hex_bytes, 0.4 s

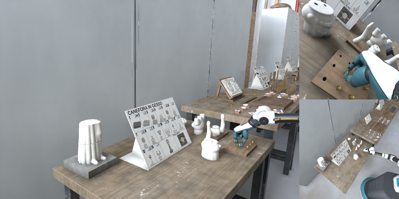R 515 548 1283, 0 100 0, -83 0 56, 0, tips 15 37 124, 16 55 126, 6 44 68, -10 40 60, -21 40 54. Base. Camera 585, 0 22 97, 100 -1 0

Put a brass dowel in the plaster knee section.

80F80070F80380180EFEC80080080080B7F37F78008017EE8018087F07F67FF7E3800800800
